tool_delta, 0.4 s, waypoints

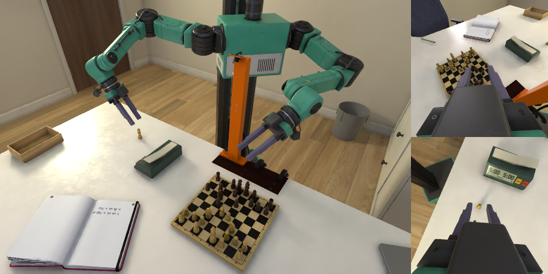R -277 564 848, 47 86 -19, -36 -1 -93, 34. L 117 495 575, -78 52 -35, -41 0 91, 40. Camera 654, 0 61 79, 100 0 0

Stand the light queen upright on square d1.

R486500540500500500500 L500500500
